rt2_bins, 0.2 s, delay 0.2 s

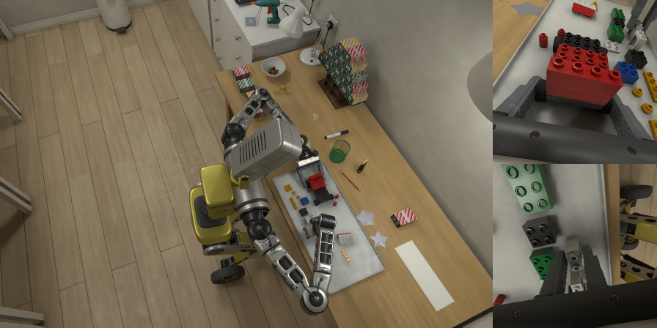R 302 -218 39, -2 13 -99, -99 -15 0, 23. L 399 19 22, 13 -88 -46, -99 -14 -1, 89. Base. Camera -115 -569 1454, 14 46 -88, 97 -24 2

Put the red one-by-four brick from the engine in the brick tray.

0 131 136 147 128 128 128 110 128 128 128 128 128 128 71 128 128 128
